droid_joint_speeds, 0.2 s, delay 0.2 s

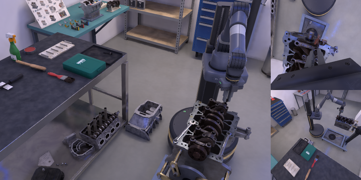R joints 6 42 63 0 74 -22, 600 -53 1031, 0 0 -100, -28 96 0, 13. Torso joints 530. Base. Camera 1714 -376 1864, -80 -10 -60, -14 99 2

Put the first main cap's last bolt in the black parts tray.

[0.01, 0.01, -0.01, 0.02, 0.01, -1.62, 1.00, 0.000, 0.000, 0.000, 0.00]
